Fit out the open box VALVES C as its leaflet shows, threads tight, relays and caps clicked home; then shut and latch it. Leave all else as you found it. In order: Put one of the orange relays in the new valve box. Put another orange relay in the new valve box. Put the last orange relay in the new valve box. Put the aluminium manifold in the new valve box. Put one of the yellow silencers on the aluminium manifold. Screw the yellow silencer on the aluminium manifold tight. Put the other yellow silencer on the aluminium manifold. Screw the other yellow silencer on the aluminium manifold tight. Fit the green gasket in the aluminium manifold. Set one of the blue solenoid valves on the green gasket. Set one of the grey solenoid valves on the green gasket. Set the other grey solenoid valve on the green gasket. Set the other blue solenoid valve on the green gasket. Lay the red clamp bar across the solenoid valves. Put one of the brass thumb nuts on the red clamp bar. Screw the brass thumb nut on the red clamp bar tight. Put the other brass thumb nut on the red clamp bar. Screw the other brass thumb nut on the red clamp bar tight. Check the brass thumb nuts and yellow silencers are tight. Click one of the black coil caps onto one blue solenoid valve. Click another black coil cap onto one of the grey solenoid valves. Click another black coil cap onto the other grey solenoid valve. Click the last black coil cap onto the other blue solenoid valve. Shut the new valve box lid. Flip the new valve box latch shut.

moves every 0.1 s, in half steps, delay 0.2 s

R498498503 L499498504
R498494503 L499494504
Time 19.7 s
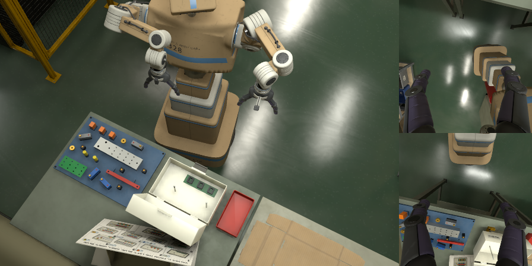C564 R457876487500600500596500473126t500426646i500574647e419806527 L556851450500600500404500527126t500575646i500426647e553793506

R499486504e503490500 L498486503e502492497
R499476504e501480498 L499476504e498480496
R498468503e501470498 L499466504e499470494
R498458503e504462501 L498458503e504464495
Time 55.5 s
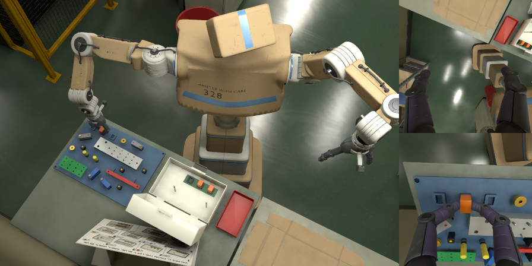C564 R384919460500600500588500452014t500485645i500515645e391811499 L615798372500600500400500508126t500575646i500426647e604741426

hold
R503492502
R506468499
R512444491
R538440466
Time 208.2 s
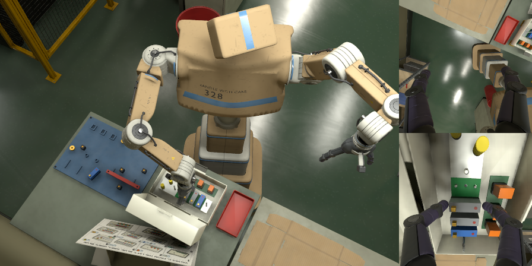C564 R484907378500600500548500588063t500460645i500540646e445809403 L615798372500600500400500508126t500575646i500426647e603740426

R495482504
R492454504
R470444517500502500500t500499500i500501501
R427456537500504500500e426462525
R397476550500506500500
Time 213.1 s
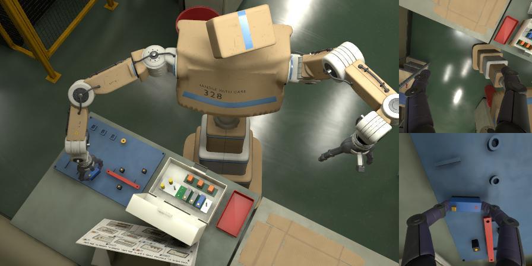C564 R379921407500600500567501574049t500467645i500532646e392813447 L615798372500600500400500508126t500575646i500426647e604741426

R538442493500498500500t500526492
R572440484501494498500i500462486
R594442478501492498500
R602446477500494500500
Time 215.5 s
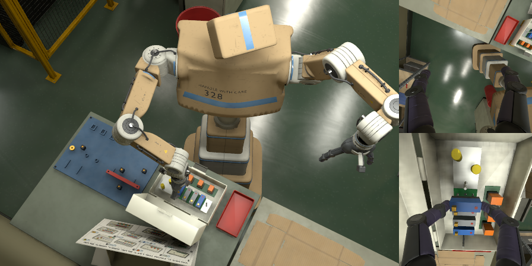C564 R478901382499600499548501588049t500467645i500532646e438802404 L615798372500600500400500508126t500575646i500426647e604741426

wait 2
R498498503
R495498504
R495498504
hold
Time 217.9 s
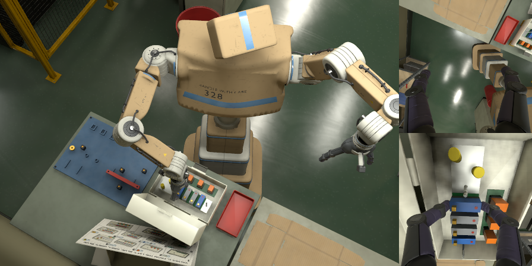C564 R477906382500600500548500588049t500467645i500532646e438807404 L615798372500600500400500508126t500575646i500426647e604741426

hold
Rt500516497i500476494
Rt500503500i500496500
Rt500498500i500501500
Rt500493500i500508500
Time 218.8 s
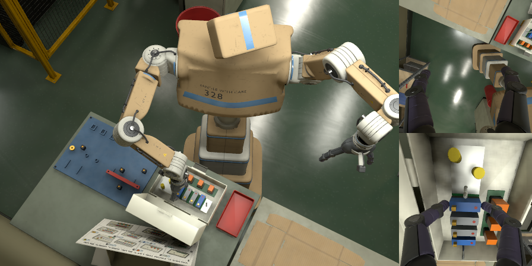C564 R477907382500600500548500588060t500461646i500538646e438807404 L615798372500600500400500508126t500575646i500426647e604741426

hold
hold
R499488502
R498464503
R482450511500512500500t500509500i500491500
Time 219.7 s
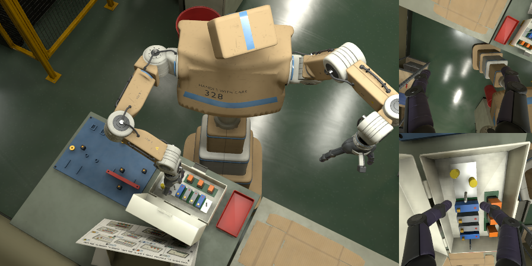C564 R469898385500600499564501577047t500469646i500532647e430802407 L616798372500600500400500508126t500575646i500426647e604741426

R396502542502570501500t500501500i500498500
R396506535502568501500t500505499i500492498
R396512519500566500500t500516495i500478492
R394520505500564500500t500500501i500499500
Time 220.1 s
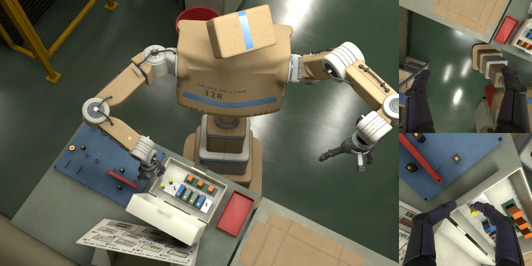C564 R446897395500600499594500533032t500475645i500523646e410803420 L615798372500600500400500508126t500575646i500426647e604741426

R392524491502560501500t500497502i500505503e471510541
R396526485502554501500e485506524
R406528485499548502500i500506502
R427526487499538502500
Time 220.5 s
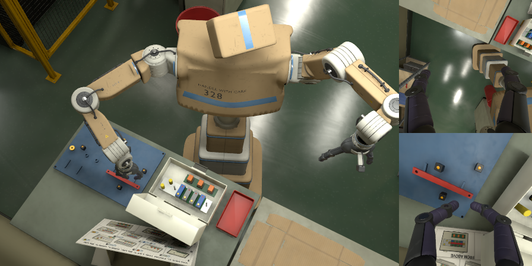C564 R423902394500600501599500486024t500479646i500519646e399805433 L615798372500600500400500508126t500575646i500426647e604741426

R453524492499526502500
R481518498499512502500
R494508501
R502500501
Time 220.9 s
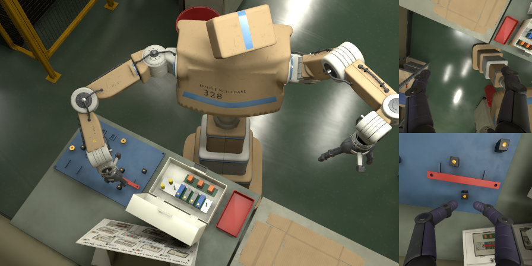C564 R409909392501600501592500462028t500478646i500522647e398808436 L615798372500600500400500508126t500575646i500426647e604741426

hold
hold
hold
hold
R504496501
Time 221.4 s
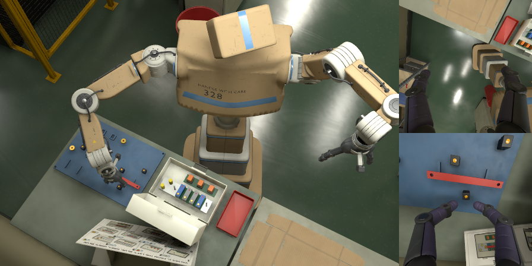C564 R408910392500600500592500461028t500478646i500522647e398809435 L615798372500600500400500508126t500575646i500426647e604741426

R506496502
hold
hold
R500512503
R500528503
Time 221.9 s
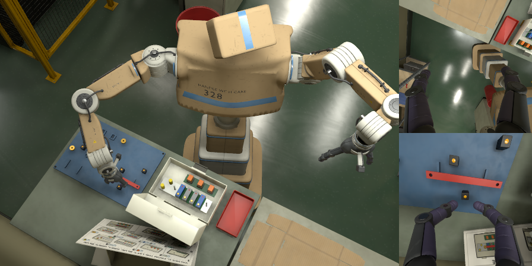C564 R409910392500600500592500461028t500478646i500522647e398809435 L615798372500600500400500508126t500575646i500426647e604741426

R503536502
R503534502t500505500i500495500
R500528503
R500524503t500505500i500495500
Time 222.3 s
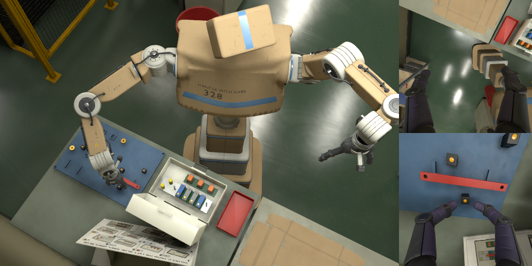C564 R409916392500600501592500461028t500478646i500522647e399812434 L615798372500600500400500508126t500575646i500426647e604741426

R503512502t500505500i500495500
Rt500505500i500495500
Rt500505498i500493498
Rt500514493i500479490
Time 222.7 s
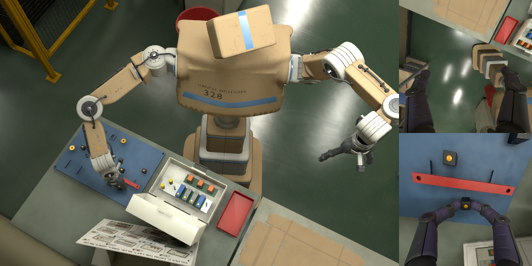C564 R409921392500600500592500462016t500484646i500517647e400815433 L615798372500600500400500508126t500575646i500426647e604741426

Rt500522488i500468481
Rt500519491i500471485
Rt500519491i500471485
Rt500520490i500470484
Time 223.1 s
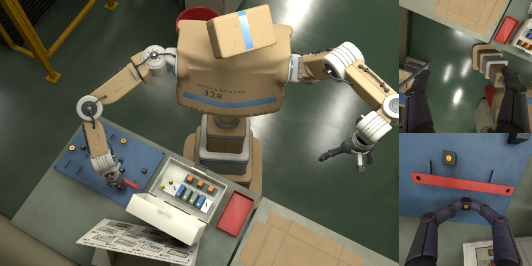C564 R409921392500600500592500462012t500486645i500515646e400815433 L615798372500600500400500508126t500575646i500426647e604741426

R503494502
R511484498
R521478496
R524488495
R521502498
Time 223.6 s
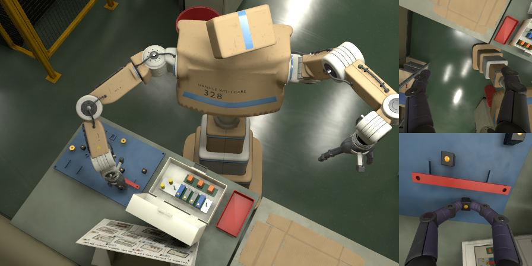C564 R410919391500600500592500461012t500486645i500515646e400815433 L615798372500600500400500508126t500575646i500426647e604741426

R513508500
R504506501
R502504501
R500502503
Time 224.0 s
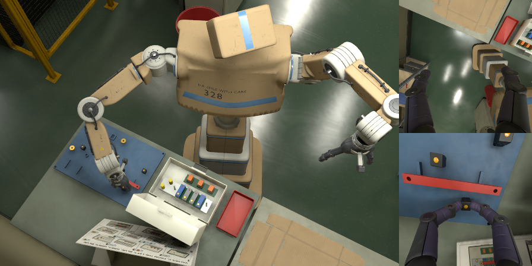C564 R414920390500600500592500462012t500486645i500515646e401815431 L615798372500600500400500508126t500575646i500426647e604741426

hold
hold
R503498502
hold
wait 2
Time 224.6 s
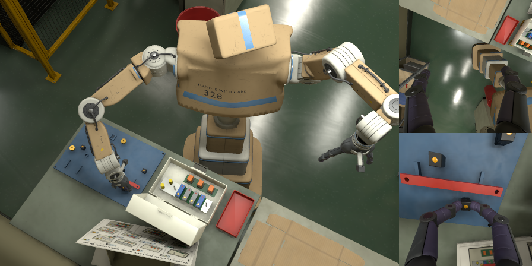C564 R414921390500600500592500462012t500486645i500515646e402816431 L615798372500600500400500508126t500575646i500426647e604741426

Rt500510496i500484494
Rt500501500i500499500
Rt500498500i500502500
Rt500496500i500504500
Rt500494500i500505500
Rt500493500i500505500
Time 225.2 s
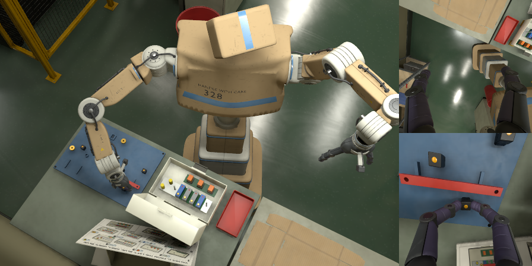C564 R414921390500600500592500462015t500485646i500516647e402816431 L615798372500600500400500508126t500575646i500426647e604741426

Rt500496500i500503500
hold
hold
hold
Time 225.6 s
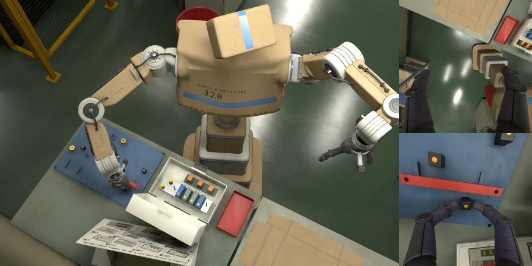C564 R414921390500600500592500462027t500478646i500522646e402816431 L615798372500600500400500508126t500575646i500426647e604741426

R502480501
R502452501
R500432507500484500500t500487500i500513500
R499422514500454500500t500476500i500524500e484450515
R500440520500428500500t500466500i500535500
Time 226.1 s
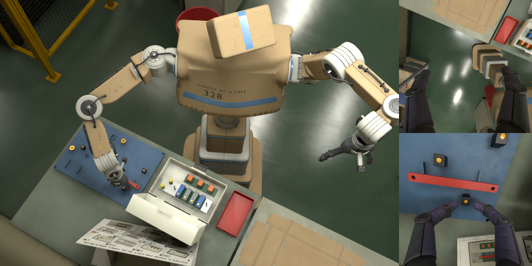C564 R414915390500600500593500463028t500478646i500522646e401814432 L615798372500600500400500508126t500575646i500426647e604741426

R498468523500410500500
R496490525502406501500
R498496526502402501500t500495500
R499498524500406500500
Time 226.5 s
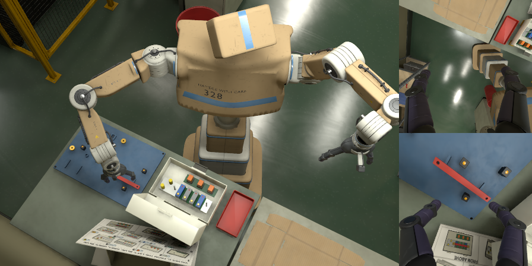C564 R413905395500600499598500520094t500444646i500555647e397805437 L615798372500600500400500508126t500575646i500426647e604741426

R499498524500410500500
R497498520500426500500
R499502514500448500500
R501504508500472500500
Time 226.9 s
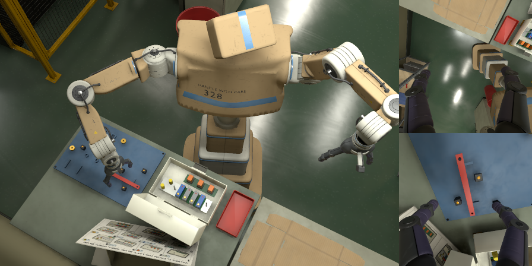C564 R412905399500600500563500577100t500441646i500558647e395804440 L615798372500600500400500508126t500575646i500426647e604741426

hold
R502498501500498500500
R502496501
hold
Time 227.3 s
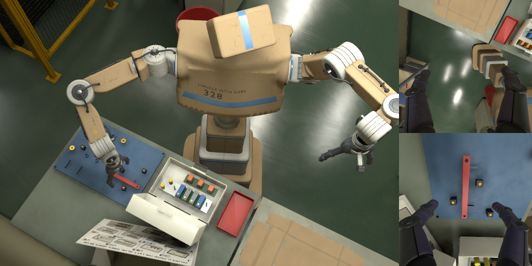C564 R412906401500600500548500588100t500441646i500558647e394804441 L615798372500600500400500508126t500575646i500426647e604741426

Rt500499500i500501500
Rt500495501i500505501
Rt500490501i500511501
Rt500488500i500513500
Rt500492500i500511499
Rt500494499
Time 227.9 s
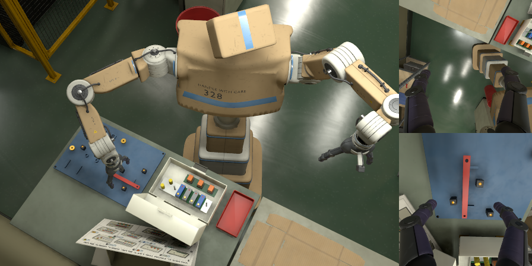C564 R412906400500600500548500588111t500436647i500563647e394804441 L615798372500600500400500508126t500575646i500426647e604741426

hold
hold
Rt500499500
R502500504t500512500i500487500
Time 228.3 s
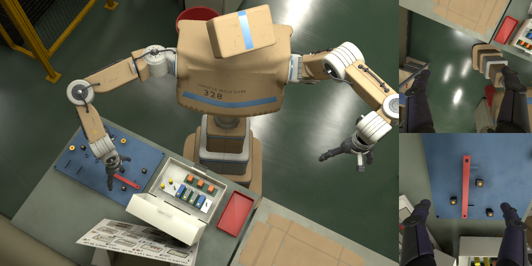C564 R412906400500600500548500588126t500426646i500574646e394804441 L615798372500600500400500508126t500575646i500426647e604741426

R502504504
R502506501t500511500i500488500
R502506501t500507500i500489500
R503506502t500506500i500488500
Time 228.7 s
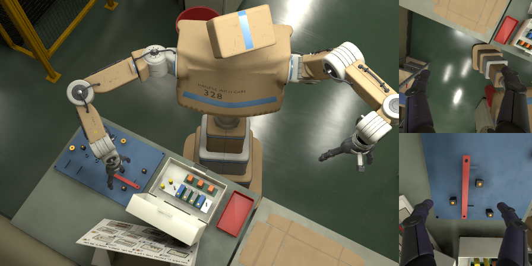C564 R412907401501600500548500588113t500435647i500564647e394805441 L615798372500600500400500508126t500575646i500426647e604741426

R503508502t500506500i500488500
R502508501t500506499i500488499
R500506503t500507500i500488494
R500506503t500507500i500488490
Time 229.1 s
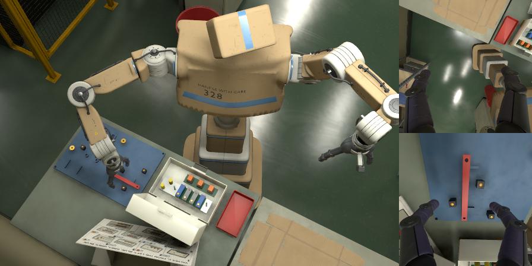C564 R412909401500600500548500588091t500443647i500551647e395806441 L615798372500600500400500508126t500575646i500426647e604741426

R502508501t500508500i500487485
R503508502t500508497i500489489
R502506504t500509493i500490493
R500506503t500508490i500490498
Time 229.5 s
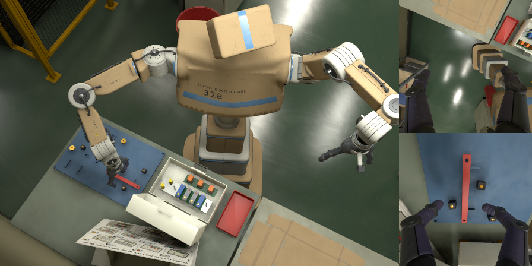C564 R412911401500600500548500588067t500452646i500535637e395807440 L615798372500600500400500508126t500575646i500426647e604741426

R502508501t500512487i500494499
R503508502t500511490i500495500
R502506501t500509494i500497500
R502512501t500506498
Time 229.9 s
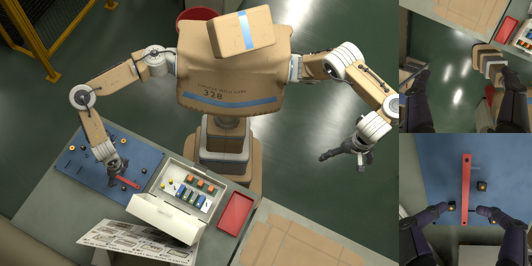C564 R412913401500600500548500588044t500464636i500524631e395808439 L615798372500600500400500508126t500575646i500426647e604741426

R502522504t500505499
R502528504t500505500
R500532503t500505499i500498499
R502530501t500505499i500495498
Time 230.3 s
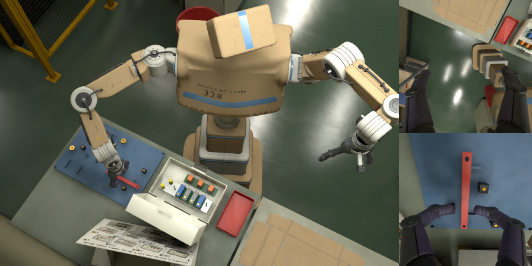C564 R412917401501600500548500588031t500474630i500521631e396810438 L615798372500600500400500508126t500575646i500426647e604741426

R503528502t500504500i500495500
R500518503
R502504501499500502500t500503501i500496501
Rt500503500i500496500
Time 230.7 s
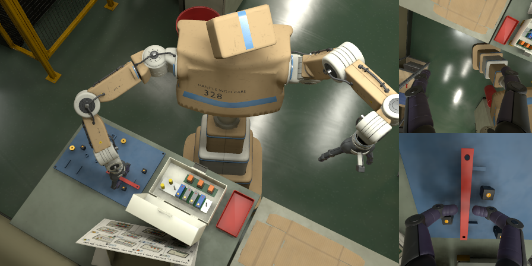C564 R412925401501600500548499588021t500480629i500518629e398814436 L615798372500600500400500508126t500575646i500426647e604741426

Rt500503500i500495500
Rt500504500i500495500
Rt500499500i500499500
Rt500501499i500497498
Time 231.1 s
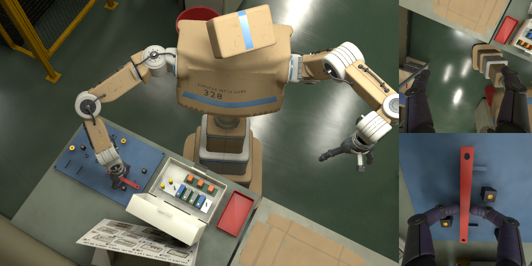C564 R412926401500600500548500588014t500483630i500514630e398815436 L615798372500600500400500508126t500575646i500426647e604741426

Rt500503497i500494496
Rt500505497i500493496
R502494501
R502486501t500506498i500493497
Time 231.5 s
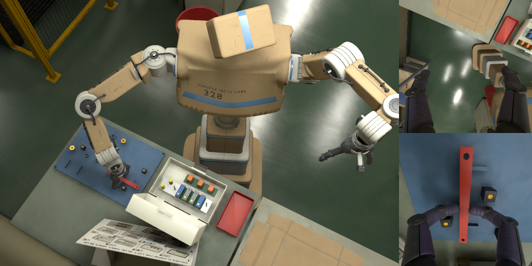C564 R412926401500600500548500588013t500483630i500512630e398815436 L615798372500600500400500508126t500575646i500426647e604741426

R500482503
R502482504i500492496
R506470502
R512452504
